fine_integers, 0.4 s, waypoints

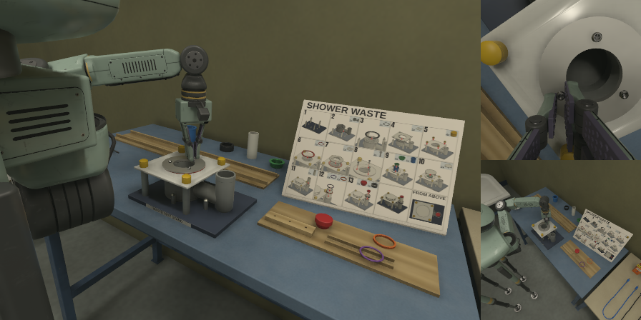R 611 80 969, 0 0 -100, -85 52 0, 8. Base. Camera 40 -398 1252, 81 46 -37, 52 -85 7
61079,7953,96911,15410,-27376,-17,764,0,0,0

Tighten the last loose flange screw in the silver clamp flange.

61350,7301,96906,417,-31423,-29,0,-1,3,-1
